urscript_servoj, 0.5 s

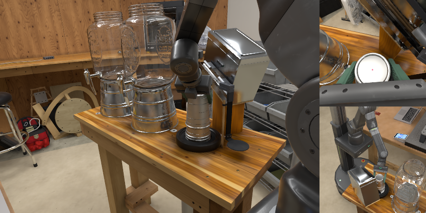R joints 17 41 94 112 -29 101, 545 -226 163, 34 -58 -75, -87 -50 0, 72. Torso joints 472. Camera 20 290 410, 78 -52 -35, -57 -82 -6
servoj([0.2903, 0.7124, 1.6428, 1.9523, -0.5139, 1.7546])
rq_move(87)
set_torso([0.472])

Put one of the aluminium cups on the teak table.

servoj([0.3252, 0.5505, 1.6294, 2.2051, -0.5764, 1.4336])
rq_move(90)
